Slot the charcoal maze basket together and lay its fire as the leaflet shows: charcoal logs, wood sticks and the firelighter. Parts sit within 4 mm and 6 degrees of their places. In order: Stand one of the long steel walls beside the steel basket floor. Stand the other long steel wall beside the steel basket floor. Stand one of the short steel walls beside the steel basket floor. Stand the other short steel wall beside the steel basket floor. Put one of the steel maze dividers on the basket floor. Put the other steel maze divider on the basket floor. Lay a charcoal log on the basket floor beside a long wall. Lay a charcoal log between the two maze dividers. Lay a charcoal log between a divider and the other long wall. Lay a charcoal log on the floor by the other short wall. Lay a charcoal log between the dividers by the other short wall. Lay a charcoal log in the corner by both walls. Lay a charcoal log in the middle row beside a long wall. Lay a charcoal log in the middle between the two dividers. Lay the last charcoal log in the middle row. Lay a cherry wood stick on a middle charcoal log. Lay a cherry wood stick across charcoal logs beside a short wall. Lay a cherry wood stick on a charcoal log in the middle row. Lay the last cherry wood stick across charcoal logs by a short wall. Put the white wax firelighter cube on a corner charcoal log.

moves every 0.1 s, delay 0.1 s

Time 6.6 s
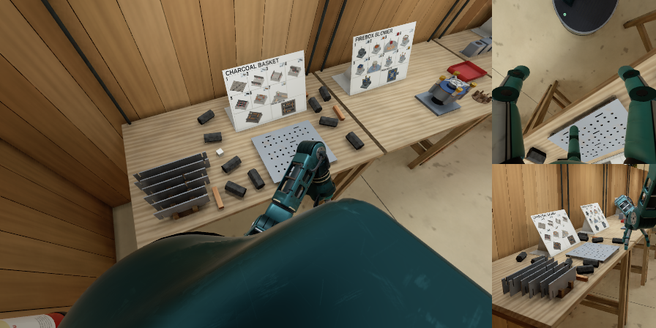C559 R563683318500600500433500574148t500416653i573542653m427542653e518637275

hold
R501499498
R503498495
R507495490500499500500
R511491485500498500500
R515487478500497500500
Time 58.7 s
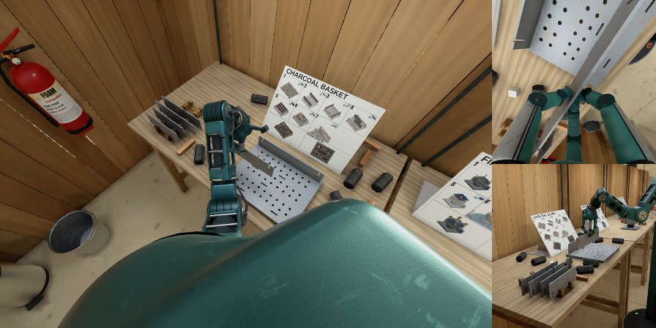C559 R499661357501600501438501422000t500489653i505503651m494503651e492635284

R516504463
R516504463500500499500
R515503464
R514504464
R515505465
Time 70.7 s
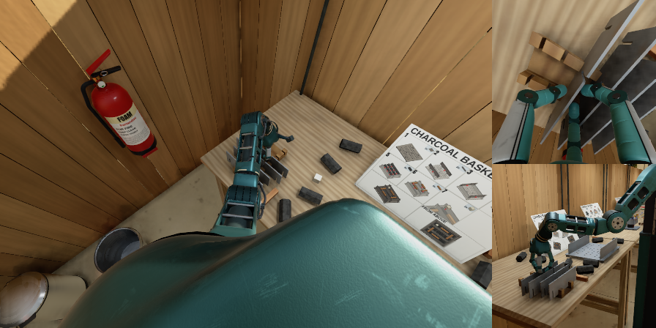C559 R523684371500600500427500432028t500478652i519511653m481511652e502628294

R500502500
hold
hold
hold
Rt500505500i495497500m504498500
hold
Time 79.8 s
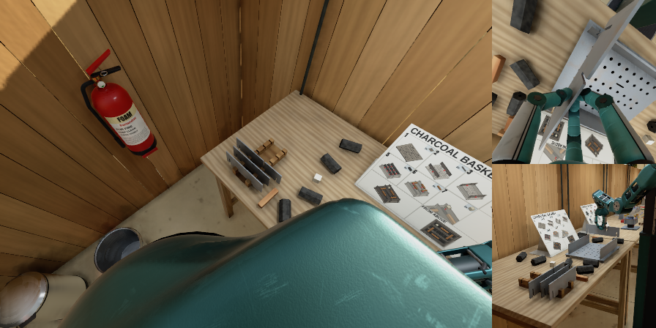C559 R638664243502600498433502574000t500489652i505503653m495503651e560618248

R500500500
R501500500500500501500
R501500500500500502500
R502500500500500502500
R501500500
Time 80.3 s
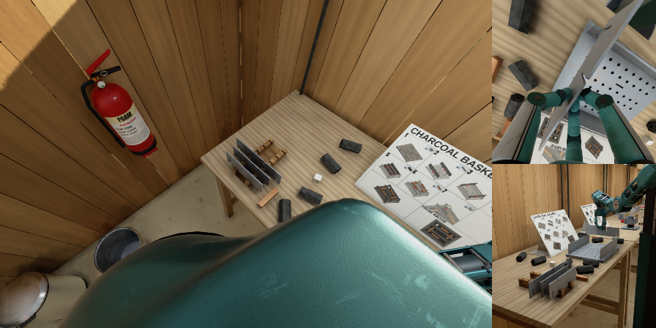C559 R638665243498600498432501574000t500489652i505503653m495503651e562615248

R500500500
R500499500500500500500
hold
R500497500
hold
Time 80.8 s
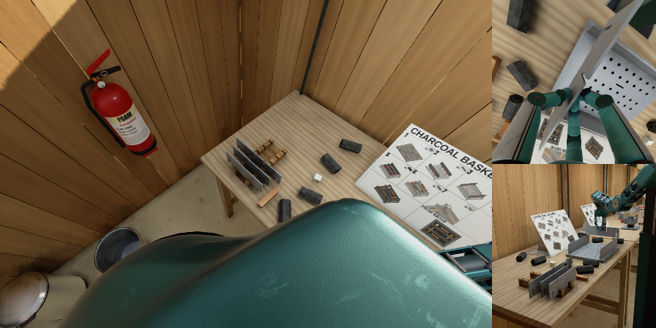C559 R638666243498600498432500574000t500489652i505503653m495503651e562615248

hold
R500498499499500501500
hold
R500499500
R499500500
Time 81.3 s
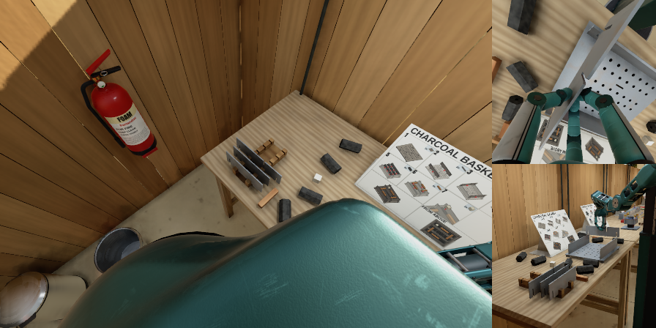C559 R639666243497600497432500574000t500489652i505503653m495503651e563614248

R499502500
R499503500
R499503500
R500503500
R500503500
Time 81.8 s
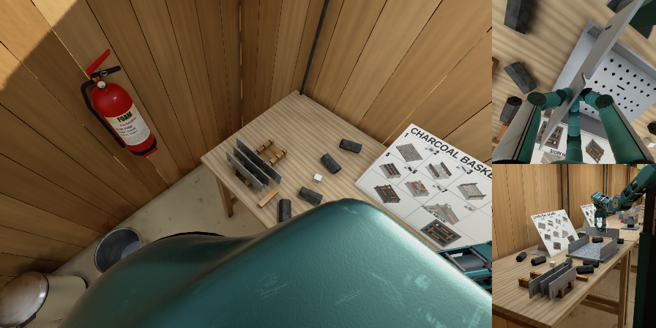C559 R638668243497600497432500574000t500489652i505503653m495503651e563614248

R500502500
R499502500
R499503500
R500502500
R500500500
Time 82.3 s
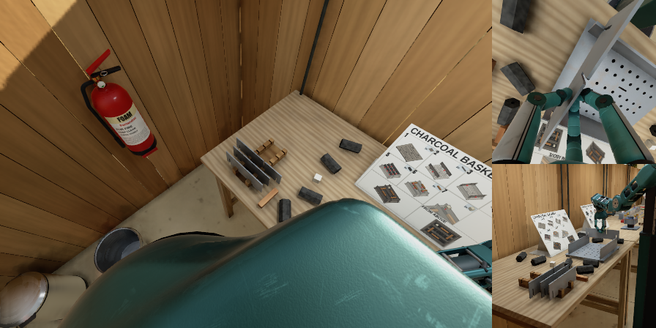C559 R639671243497600497432500574000t500489652i505503653m495503651e563614248

hold
hold
R499500500
R499502500
R499504500
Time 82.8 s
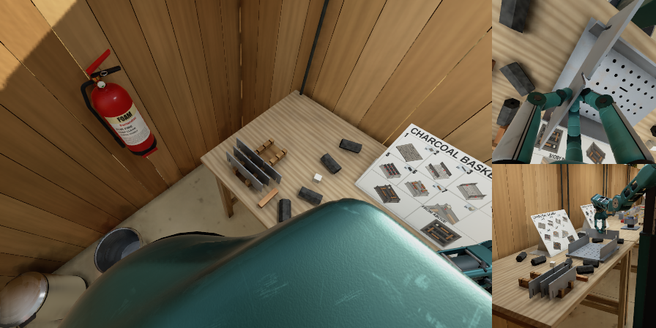C559 R639672243497600497432500574000t500489652i505503653m495503651e563614248

R500506500
R500507500
R500508500
R499508499
R499508499
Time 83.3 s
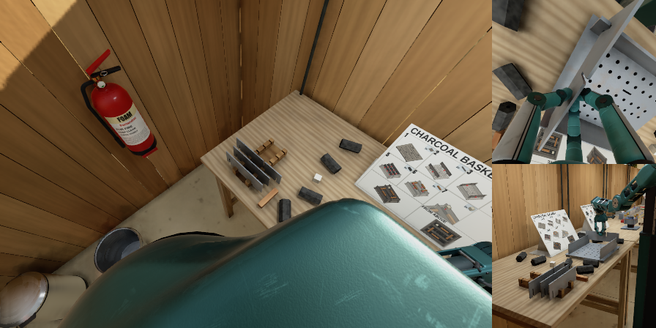C559 R639676243497600497432500574000t500489652i505503653m495503651e563614248

R500508499
R500509500
R500508500
R500507500
R500504500
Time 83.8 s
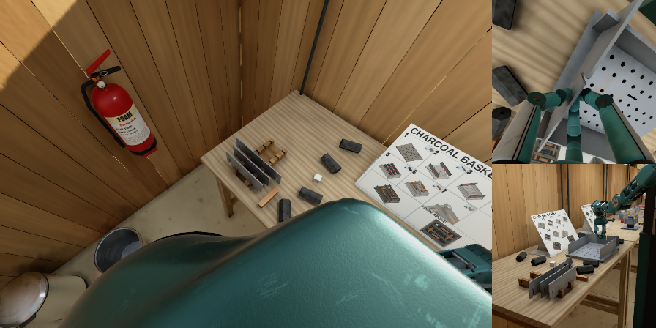C559 R639682243497600497432500574000t500489652i505503653m495503651e564613248

R499502500
R499500500
hold
hold
hold
R500499500501501500500
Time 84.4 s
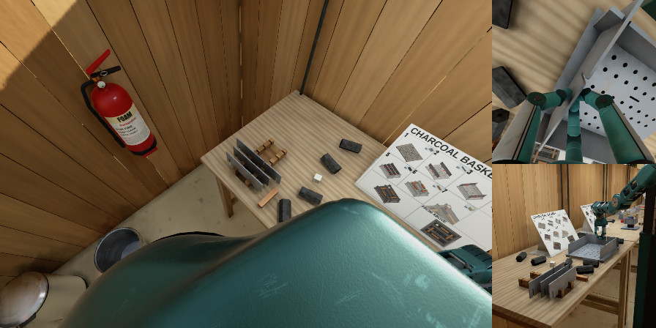C559 R638683243497600497432500574000t500489652i505503653m495503651e564613248

hold
R500500500
R500500500500500499500
R499501500
R499502500
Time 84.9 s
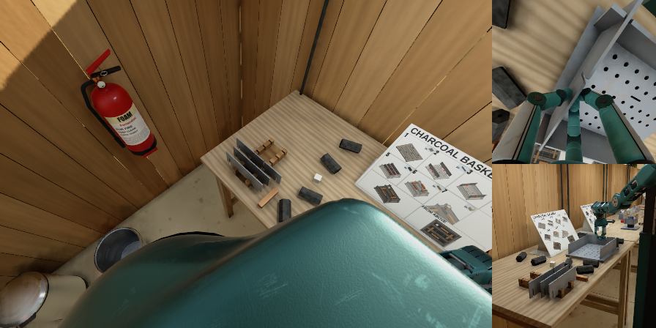C559 R639684243498600498433500574000t500489652i505503652m495503651e564613248

R499502500501500500500
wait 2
Rt500518490i478487483m520488485
R499501500t500506497i492495495m507496496
R499500500t500499500i501500500m499500500
Rt500499500
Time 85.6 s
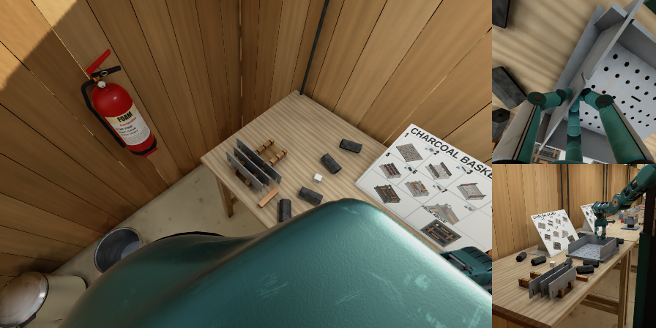C559 R639684243498600499433500574001t500488652i506503653m494503652e564613248

Rt500499500i501501500m499501500
Rt500499499i501501499m499501499
Rt500495499i505503499m494503499
Rt500488499i514508499m490506500
Rt500490500m490506501
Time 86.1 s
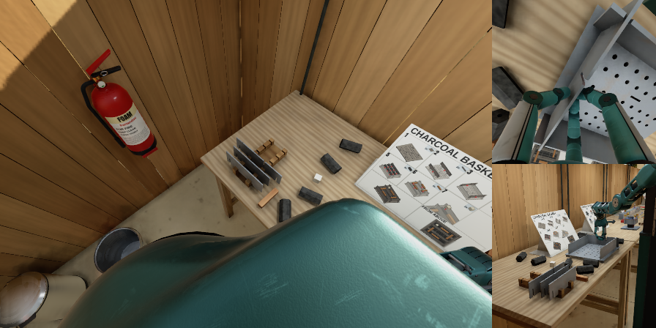C559 R639684243498600499433499574015t500480652i512507652m488507651e564613248

Rt500496500i508505500
R501500500t500502501
hold
hold
hold
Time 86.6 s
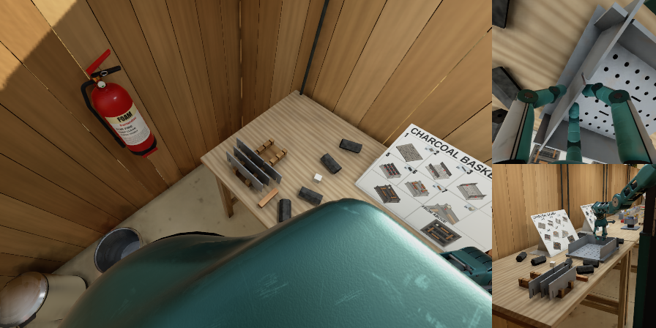C559 R639684243498600499433499574028t500478653i520511652m481511652e564613248

hold
R500495500
R500488500
R500480500
R500475500
R500477500
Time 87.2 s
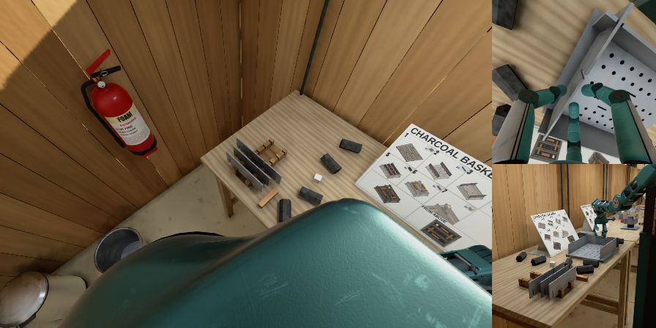C559 R639676243498600499433500574028t500478653i520511652m481511652e563614248

R500485500
R500493500
hold
R500499500
hold
hold
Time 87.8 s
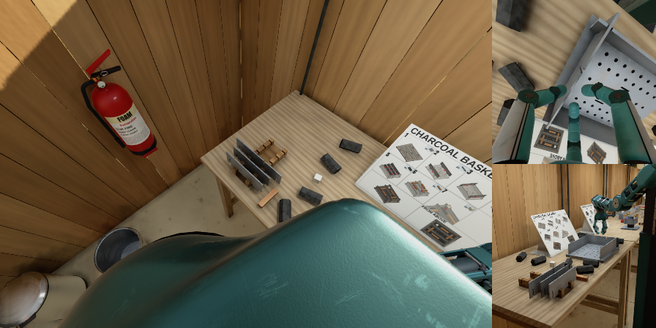C559 R639672243498600499433499574028t500478653i520511652m481511652e563614248

R500495500e500495500
R500487500e500487500
R500479500e500481500
R499477500e500479500
R499479500e500479500
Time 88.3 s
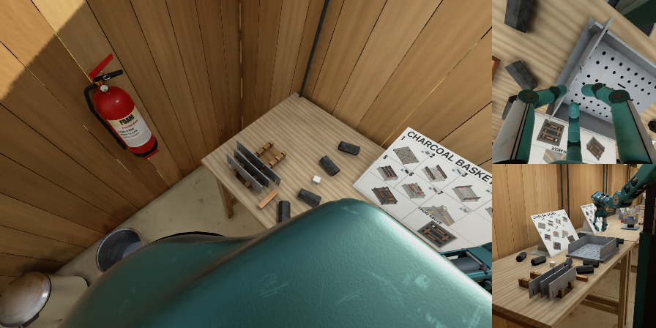C559 R639671243498600499433499574028t500478653i520511652m481511652e563614248

R500486500e500482500
R500494500
hold
hold
hold
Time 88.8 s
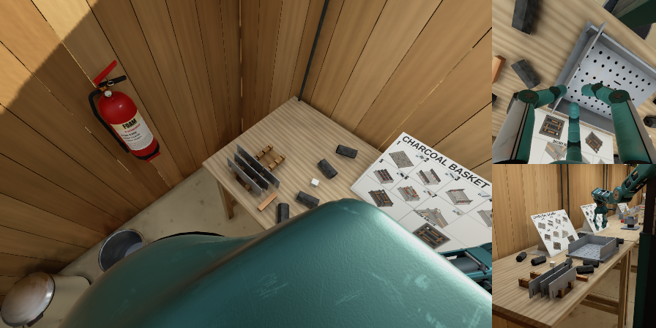C559 R639672243498600499433499574028t500478653i520511652m481511652e563614248

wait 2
R500500500
R500501502501501499500
R501502505502503498500
R501503508504505497500
R501503510505506496500
R501503511506507495500
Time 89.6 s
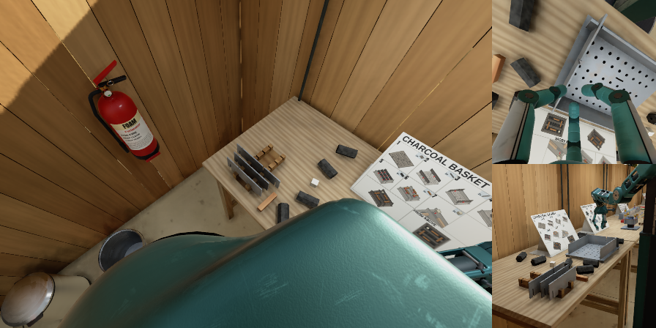C559 R640673245501600503437498578028t500478653i520511652m481511652e562615248

R502504513506508495500
R502505515508510494500
R503505517509512493500
R503504518510513493500
R504504519511514492500
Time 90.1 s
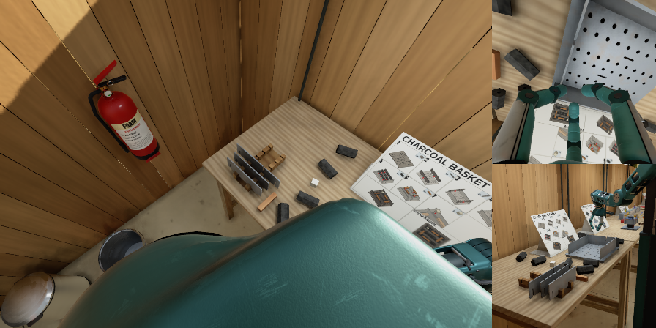C559 R641675253514598515451494587028t500478653i520511652m481511652e559618250

R503504520512516492500
R504503521513517491500
R504502520514518491500
R504502519514520491500
R504501518515521491500
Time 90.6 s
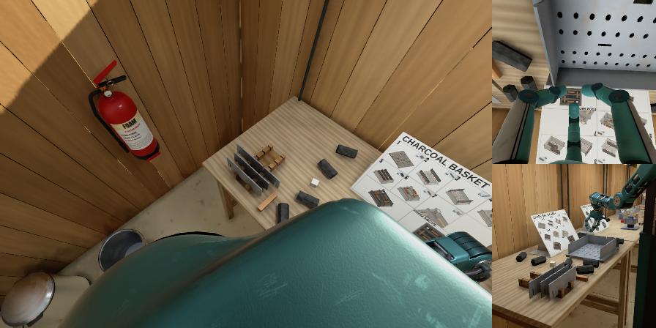C559 R644677264536589529477478595028t500478653i520511652m481511652e554623251

R504499517516522490500
R503499515517523490500
R502498513517524491500
R500498510518525491500
R499497507519527491500
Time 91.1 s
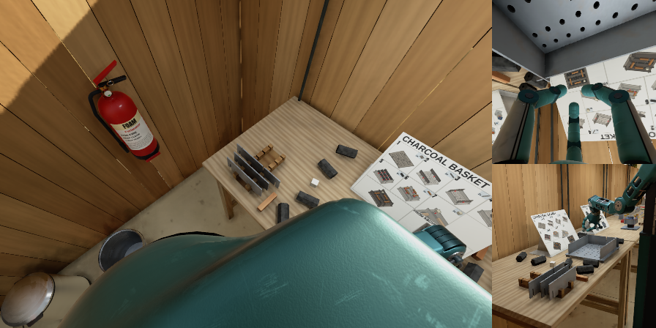C559 R647676272563571532510452587028t500478653i520511652m481511652e547629253

R499496503519528492500
R500492499520529491500
R501488496522529491500
R501487492524530491500
R500487489524531492500
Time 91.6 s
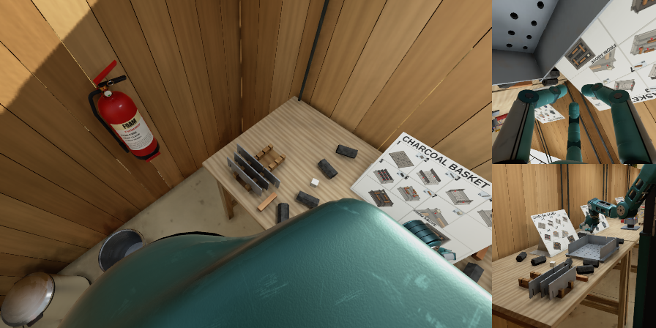C559 R647671272585550515537422550028t500478653i520511652m481511652e541633253

R498488487524532492500
R494491486525532494500
R490494485525531495500
R487496485525531496500
R484500486525531497500
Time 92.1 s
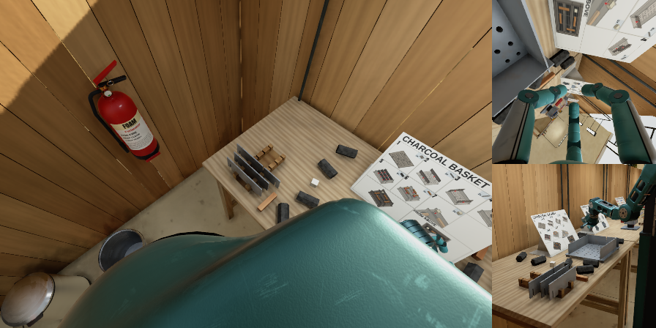C559 R644666264590540483538408489028t500478653i520511652m481511652e536636252

R481502488525531498500
R478505490525530500500
R476507493525530501500
R475509496524529502500
R474510499524528503500
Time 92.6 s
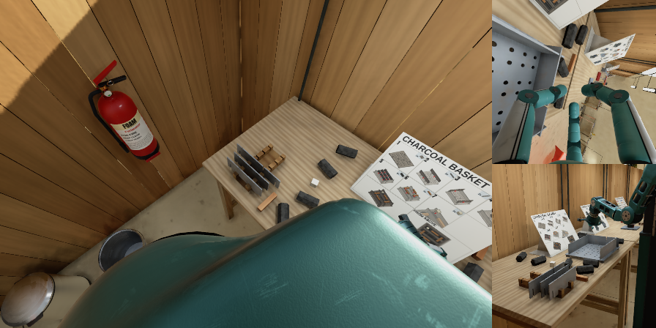C559 R633669259573553457515426434028t500478653i520511652m481511652e532639251

R473510502523527503500
R472510504523526504500
R472510507522525505500
R473509509521524506500
R473509512520522507500
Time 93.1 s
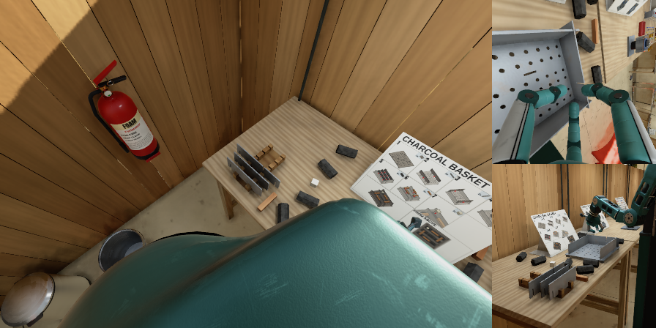C559 R618675261547576455481459411028t500478653i520511652m481511652e527641250

R474507514519521507500
R475506515518519507500
R477504515517518507500
R479502516516517507500
R480501515515515507500
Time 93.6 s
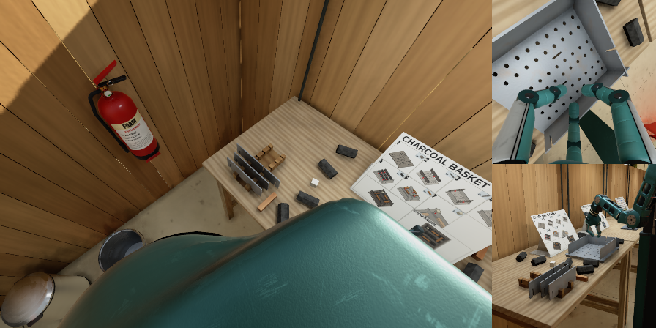C559 R604678269523593471452484414028t500478653i520511652m481511652e524642249

R481501515514514507500
R484500514512513507500
R486499514511511506500
R487499512509509505500
R489499510508508505500
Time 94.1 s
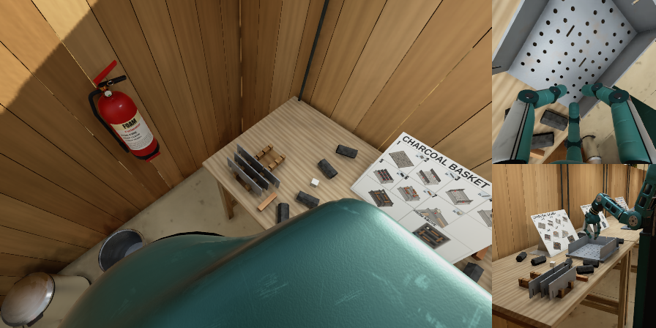C559 R595678277507599489434497425028t500478653i520511652m481511652e521643248

R491499509507507504500
R493498507506505503500
R495499505504504502500
R497499503502502502500
R498499502501501501500
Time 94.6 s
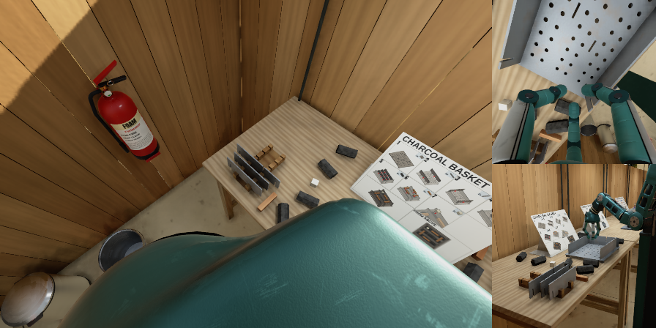C559 R591678281501600499427500432028t500478653i520511652m481511652e520644248

hold
R500500500
hold
hold
B502500500
B508500500
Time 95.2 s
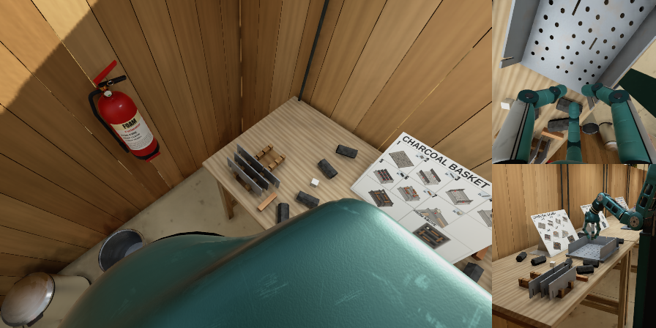C559 R591678282500600500427500432028t500478653i520511652m481511652e520644248

B518500500
B528500500
B536500500
B544500500
B552500500
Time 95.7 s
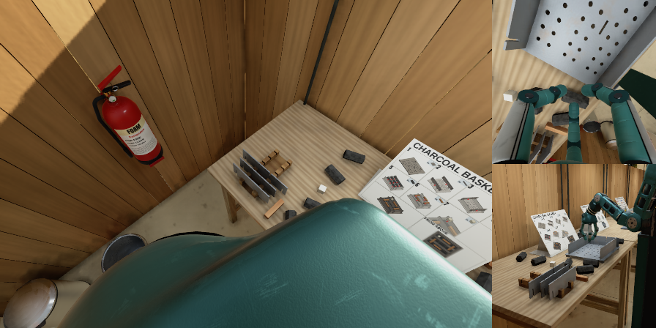C559 R591678282500600500427500432028t500478653i520511652m481511652e520644248

B559500500
B564500500
R499500501 B568500500
B570500500
B572500500
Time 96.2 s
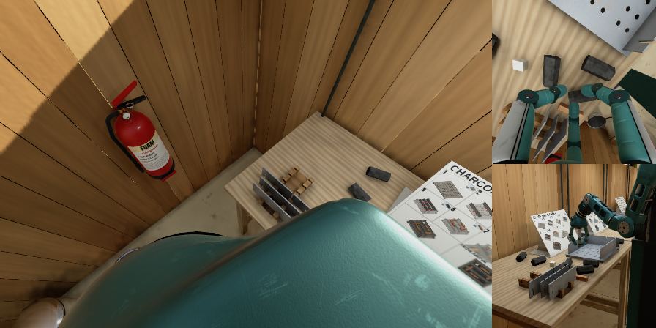C559 R591678281500600500427500432028t500478653i520511652m481511652e520644248

B572500500
B571500500
B569500500
B565500500
B560500500
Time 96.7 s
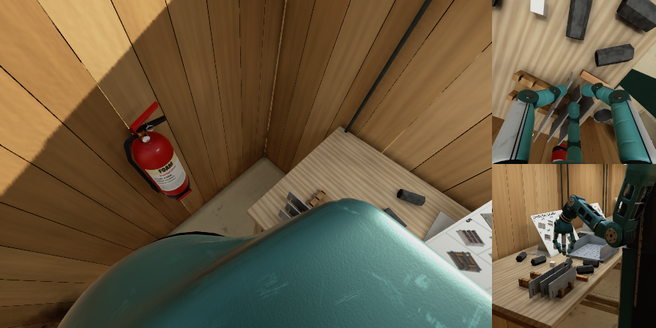C559 R591677281500600500427500432028t500478653i520511652m481511652e520644248

B554500500
B547500500
B539500500
B530500500
B521500500
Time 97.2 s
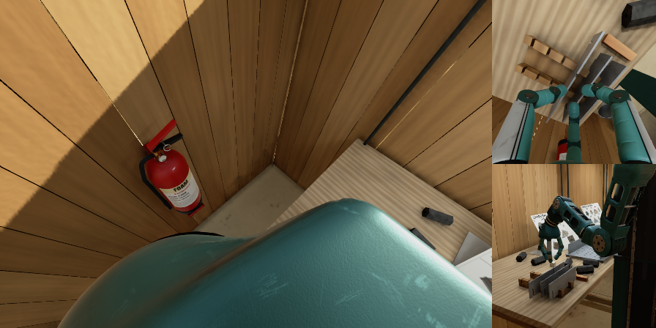C559 R591677281500600500427500432028t500478653i520511652m481511652e521644247

B511500500
hold
hold
hold
hold
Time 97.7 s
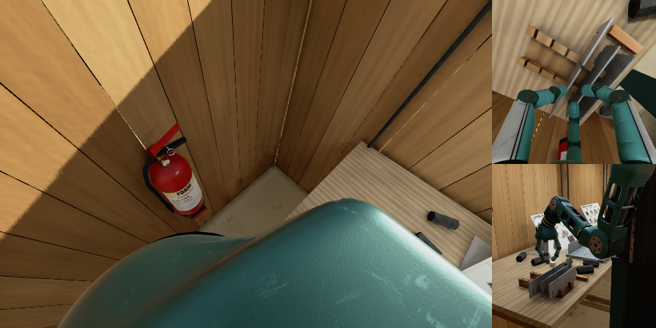C559 R591678282500600500427500432028t500478653i520511652m481511652e520644249

hold
hold
hold
hold
hold
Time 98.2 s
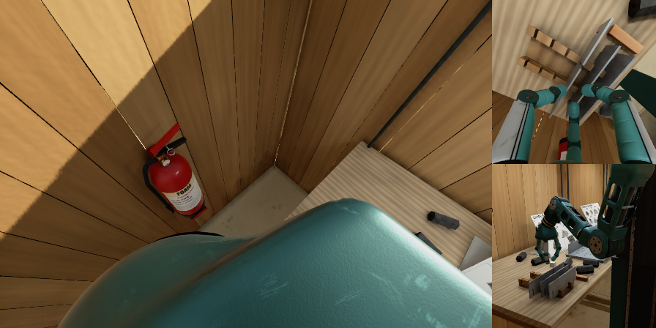C559 R591678281500600500427500432028t500478653i520511652m481511652e520644248

R500503500
R499507500
R499512500
R499517500
R499522500
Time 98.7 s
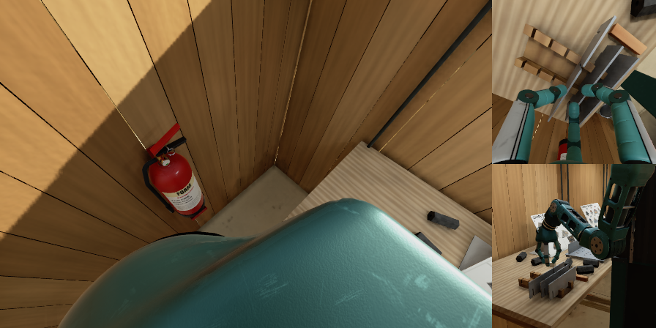C559 R591682281500600500427500432028t500478653i520511652m481511652e519644247

R499525500
R499523500
R500520501
R500515501
R500511500
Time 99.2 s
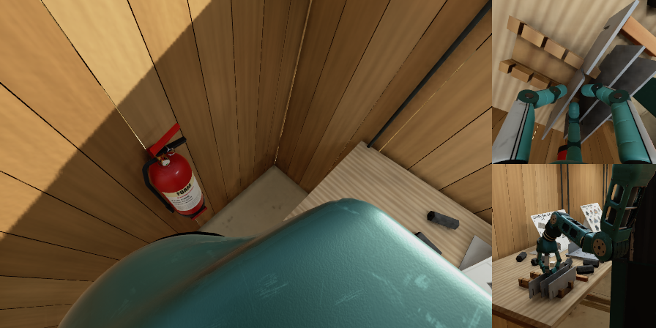C559 R591693282500600500427500432028t500478653i520511652m481511652e516645247

R500507499
R500505499
hold
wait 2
Rt500505500i497498501m504498500
hold
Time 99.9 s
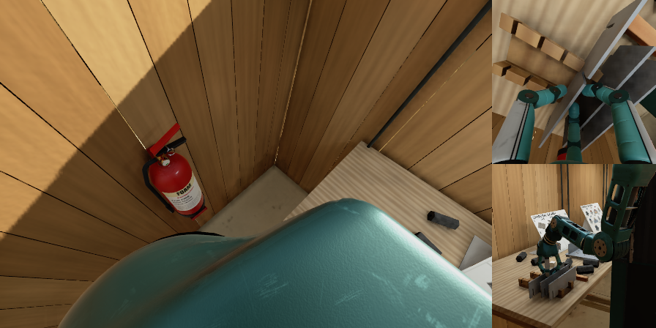C559 R591696282500600500427500432028t500478653i520511652m481511652e516645247

Rt500505500i496498500m504498500
Rt500505500i495497500m504498500
Rt500505500i495497500m504498500
Rt500505500i495497500m504498500
Rt500506500i495497500m504497500
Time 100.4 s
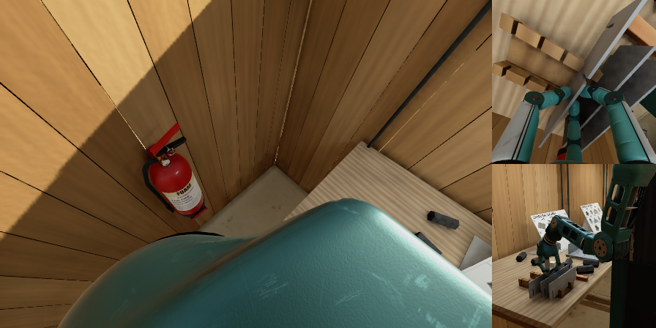C559 R591695282500600500427500432013t500486653i514508653m487507653e516645247

Rt500506500i495497500m505497500
Rt500500499i495497500m501500500
Ri494496499
Rt500504498i497498498m503498498
Rt500514495i487493492m513492493
